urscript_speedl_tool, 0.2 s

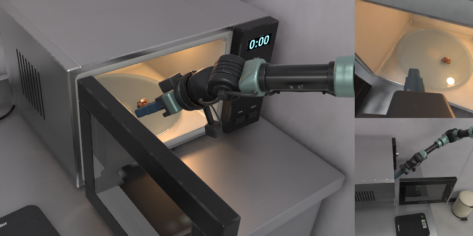R -37 546 777, -60 65 47, 62 0 79, 0. Camera 652, 4 58 81, 100 -6 0

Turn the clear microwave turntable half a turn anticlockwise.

speedl(in_tool([0.012, 0.002, 0.233, 0.18, -0.01, -0.14]), a=5)
rq_move(255)
